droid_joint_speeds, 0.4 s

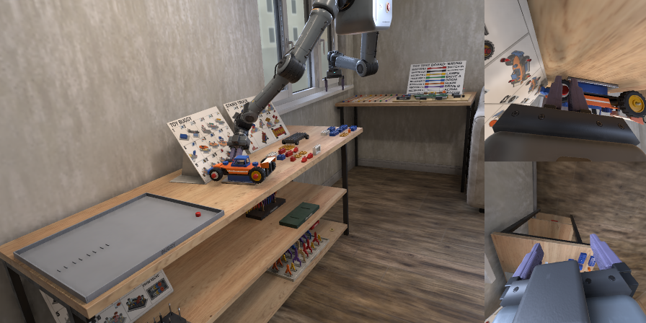R joints 2 8 34 99 18 -106 18, 359 -524 984, 0 0 -100, -94 -34 0, 94. L joints 20 33 -40 49 -11 -75 137, 407 552 805, -15 69 -70, -98 -20 0, 17. Torso joints 614. Base. Camera -547 1706 1250, 59 -75 -29, -80 -59 -11

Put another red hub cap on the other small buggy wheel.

[0.00, 0.00, 0.00, 0.00, 0.00, 0.00, 0.00, 0.00, 0.03, -0.02, -0.01, -0.08, 0.02, 0.05, -0.01, 0.92, 0.000, 0.000, 0.000, 0.000]
